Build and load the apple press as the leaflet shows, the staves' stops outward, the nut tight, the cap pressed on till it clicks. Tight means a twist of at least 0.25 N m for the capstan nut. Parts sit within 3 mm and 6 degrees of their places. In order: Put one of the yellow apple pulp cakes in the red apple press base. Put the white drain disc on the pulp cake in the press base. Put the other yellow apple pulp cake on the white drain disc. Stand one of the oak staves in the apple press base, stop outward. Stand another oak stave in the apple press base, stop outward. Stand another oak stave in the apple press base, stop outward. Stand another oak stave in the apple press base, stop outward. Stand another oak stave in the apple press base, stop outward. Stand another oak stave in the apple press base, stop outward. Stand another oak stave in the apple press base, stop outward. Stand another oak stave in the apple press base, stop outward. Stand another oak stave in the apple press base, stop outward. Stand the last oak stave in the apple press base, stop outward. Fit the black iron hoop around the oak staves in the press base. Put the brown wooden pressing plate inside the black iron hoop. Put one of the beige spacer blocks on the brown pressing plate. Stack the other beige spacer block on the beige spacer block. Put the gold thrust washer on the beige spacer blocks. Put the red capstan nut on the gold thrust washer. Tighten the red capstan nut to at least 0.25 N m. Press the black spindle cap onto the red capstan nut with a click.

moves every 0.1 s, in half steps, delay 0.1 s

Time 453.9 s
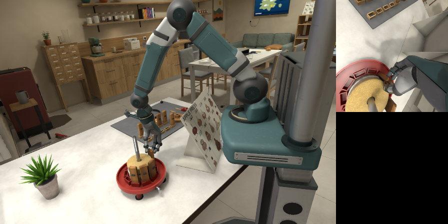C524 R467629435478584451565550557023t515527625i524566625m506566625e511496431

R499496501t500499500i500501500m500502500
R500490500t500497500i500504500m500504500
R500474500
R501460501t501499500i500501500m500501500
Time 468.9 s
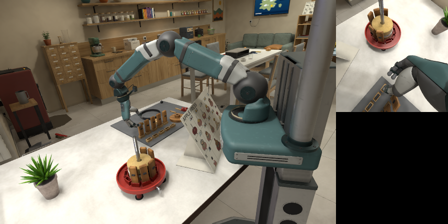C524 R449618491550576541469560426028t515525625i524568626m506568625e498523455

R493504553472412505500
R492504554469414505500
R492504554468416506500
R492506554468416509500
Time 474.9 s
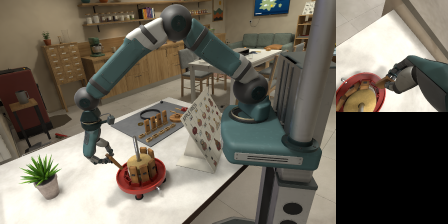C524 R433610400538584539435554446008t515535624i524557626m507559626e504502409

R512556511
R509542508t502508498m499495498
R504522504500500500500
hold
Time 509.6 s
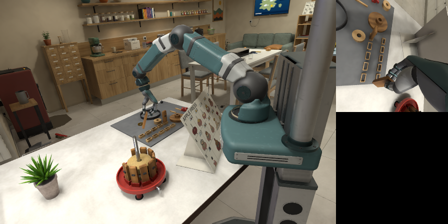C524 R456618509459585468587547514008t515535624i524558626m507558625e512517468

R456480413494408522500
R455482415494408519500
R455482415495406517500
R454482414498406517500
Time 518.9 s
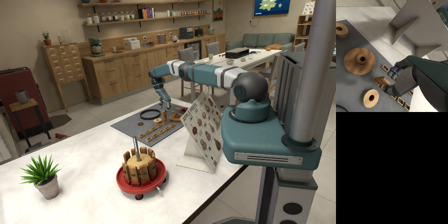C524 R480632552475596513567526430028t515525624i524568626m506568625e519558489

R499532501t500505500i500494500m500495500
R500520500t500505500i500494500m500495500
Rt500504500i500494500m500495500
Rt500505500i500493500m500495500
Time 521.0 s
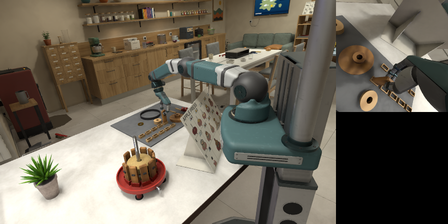C524 R479635549476596514567527431009t515534624i524556626m506558625e518552488

R500468500i499495498
R500456497500498500500
R495450490499490504500
R487454478498480506500
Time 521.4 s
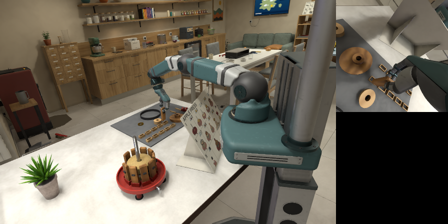C524 R479629549476596514567527431008t515534624i525556625m506558625e518547488

R475466459495464512500
R464482441495446517500
R454486425494430522500
R447484413493418523500
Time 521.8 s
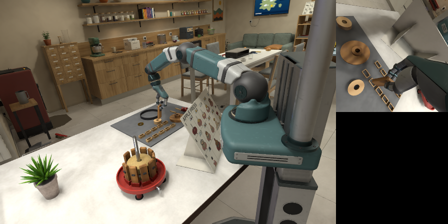C524 R472622538463593501583533455008t515534624i525556625m506558625e517529480

R441484407492410525500
R439486406493408523500
R439486406493408523500
R439484409493406520500
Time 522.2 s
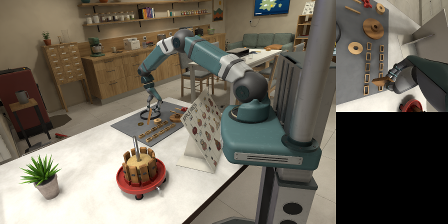C524 R459618517457585469587547510008t515534624i525556625m506558625e513518470

R436484409493404520500
R435486410494406519500
R435486410495406517500
R435484410494406516500
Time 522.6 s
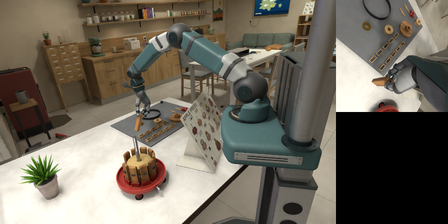C524 R448615499474579444561558554008t515534624i525556625m506558625e509515462

R436484409495406514500t502508498
R435484408495406514500
R436484406497406513500
R440486404497406513500
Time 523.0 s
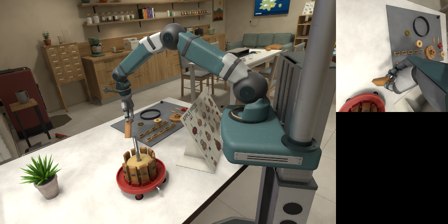C524 R435612478509575435506565576008t515534624i525556625m506558625e502514452

R447484400498404511500
R457484395498404511500
R464484390501406511500
R472484387501406511500
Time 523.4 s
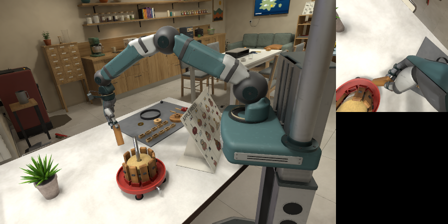C524 R425609457544577453451564559008t515534624i525557625m506558625e497516441

R482484385502408510500
R487486387501410508500
R493490400502420507500
R498500418502434507500
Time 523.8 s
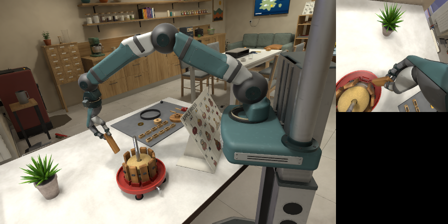C524 R421606435558581490420559514008t515534624i525557625m506558625e495513428

R507524447502456504500
R517548472500478503500
R519562490500492500500
R520564499
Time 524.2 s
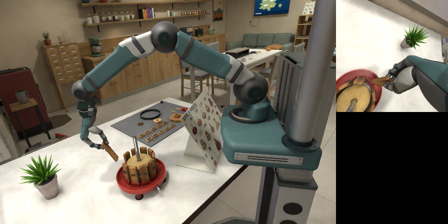C524 R423612423555583511419556485008t516534624i525557625m506558625e495512421

R514554502
R510540501
R504522501
hold
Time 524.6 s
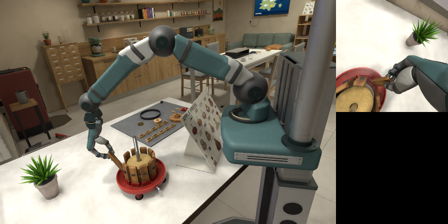C524 R425623423555582511419557485008t516534624i525557625m506558625e493515421

hold
hold
R506504500500504500500
R513508498500506500500
R515508498500508500500
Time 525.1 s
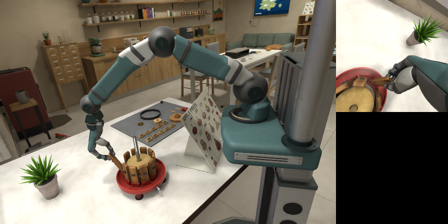C524 R426623423556582511419557486008t516534624i525557625m506558625e493515421

R513508498500506500500
R508512499499504499500
R500514500
R494512500
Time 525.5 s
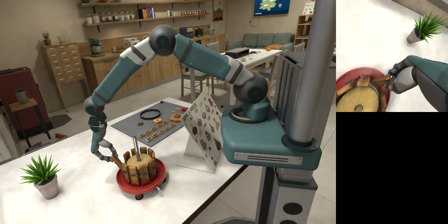C524 R428626422556582508418557490008t516534624i525557625m506558625e493515421

R490506502500500500500
R493500507500502500500
R497500513
R499504510
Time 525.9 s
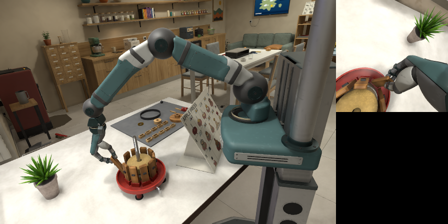C524 R427627423557582508419557490008t516534624i525557625m506558625e493516422

R502508504
hold
hold
hold
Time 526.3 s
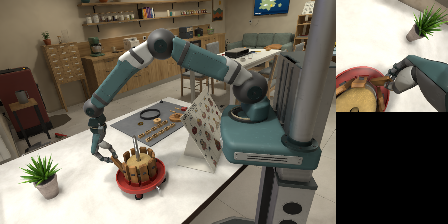C524 R427628424557582508419557490008t516534624i525557625m506558625e492517422

R504500498t501504499i499497499m500498499
R507500495t500501500i500499500m500499500
R511500491t500498500i500502500m500502500
R515500489500498500500t500496500i500504500m500505500
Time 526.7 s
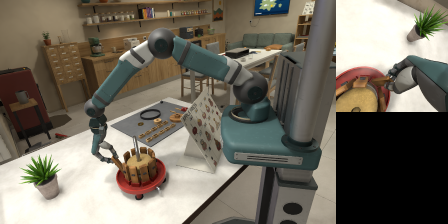C524 R428628424556582508418557490010t515533625i525557626m506558625e493516422

R516500488t500493500i501510500m500508500
R519500488500498500500t500495500i500509500m500506500
R521500492500498500500t500498500i499505500
R524502497
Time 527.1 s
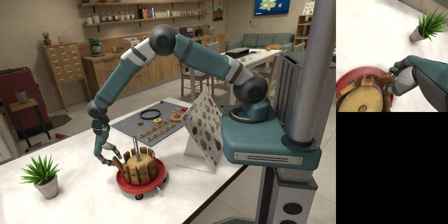C524 R432628421556582509419557489024t515527625i525567626m506566625e495513421

R524502500i499499500
R523502501
R517504502
R511504502
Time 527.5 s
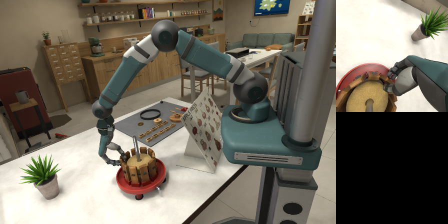C524 R436628421556582509419557489023t515527625i524565626m506566625e496511421

hold
hold
hold
R500496500t500497500i500504500m500504500
R501490501
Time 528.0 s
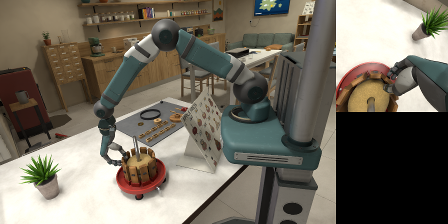C524 R437629421556582509419557489023t515527625i524566626m506566625e497510421

R501474501
R500460500t500504500i500495500m500495500
R491448498t500506499i500497500m500498500
R486444501t500504500i500495500m500496500
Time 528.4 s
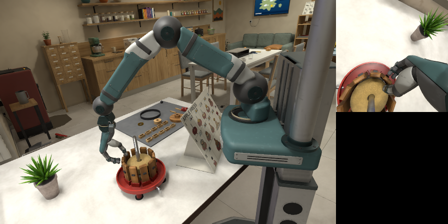C524 R437624421556582509418557489028t515525625i524568626m506569625e499507421

R484452515500504503500t500504499i500498499
R489466533500508506500t500506499i500497499m500497499
R502486555501514508500t500501500m500499500
R513502576501520511500t500503499i500497500m500498499
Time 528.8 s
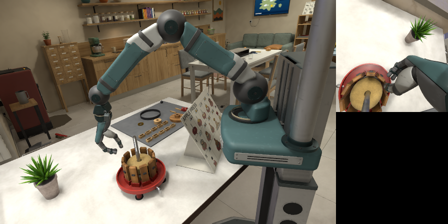C524 R435614424555583507417555491017t515532624i524563625m506565625e502504422

R520514601501526517500t500497501i500501501m500500501
R524518620503530521500
R526520630504532522500
R526520633507532522500
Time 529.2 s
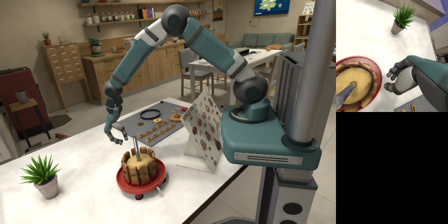C524 R438616444545589499411545508017t515531624i524563626m506564625e506500431

R528522634507532522500
R528522634508532521500
R529522636508532521500
R529522636510530522500
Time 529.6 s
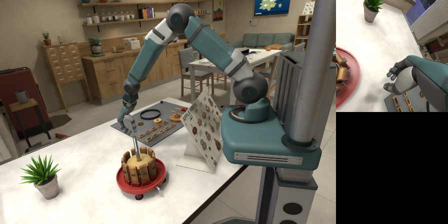C524 R443621474528596494410528534018t515530625i524564626m506564626e512500446

R529522636511530521500
R529524636511528521500
R529524636514528520500
R529524636514526520500
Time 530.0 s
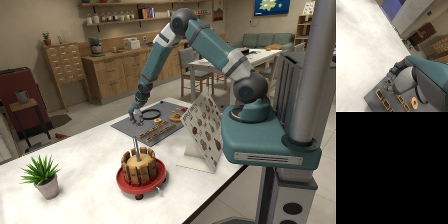C524 R447626499514599496416515552018t515530625i524564626m506564626e514503455

R528522634515526519500
R529522633515524519500
R529524633515524519500
R528524631517522517500
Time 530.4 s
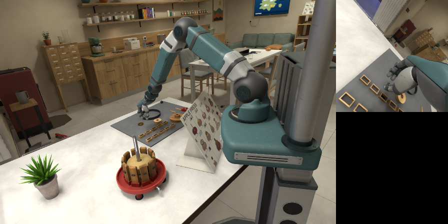C524 R453631530499600505428496569018t515530625i524564626m506564626e517514470

R528524631517520517500
R528524629517520517500
R527522620516518515500
R524522609516514515500
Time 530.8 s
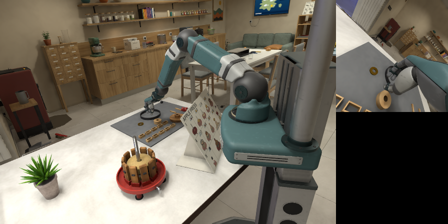C524 R457635554490598515439482577018t515530625i524564626m506564626e519523479

R518532588513512512500
R514544566510508509500
R508548539506504505500
R504544517503502503500
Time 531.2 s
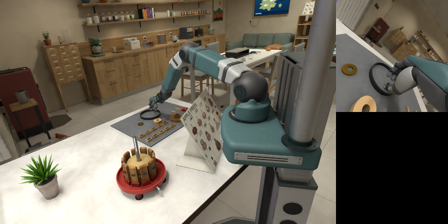C524 R461643574484595525448470580018t515530625i524564626m506564626e521540488

R502528504
hold
hold
R500500500
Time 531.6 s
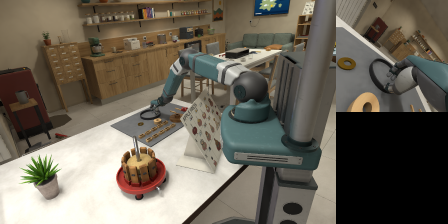C524 R461648575483595526449469580018t515530625i524564626m506564626e521543489

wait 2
R500516500
R500532500
R499540501
R499536501t500506500i500494500m500494500
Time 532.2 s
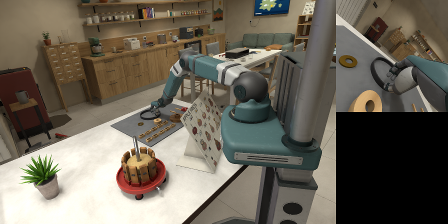C524 R461651575483595526449469580018t515530625i524564626m506564626e521546489

R500524500
R500512500t500506500i500493500m500494500
Rt500504500i500493500m500494500
Ri500493499m500494499
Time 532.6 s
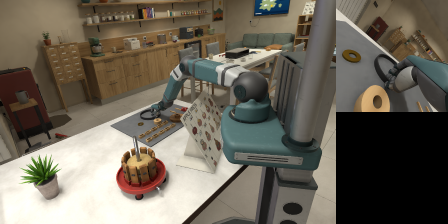C524 R461656575483595526449469580006t515537624i524558626m506558626e520551490

Rt500498500i500494499m500494499
Rt500506498i499496498m500497498
Rt502519492i497491496m499493495
Rt504530486i496487494m499488493
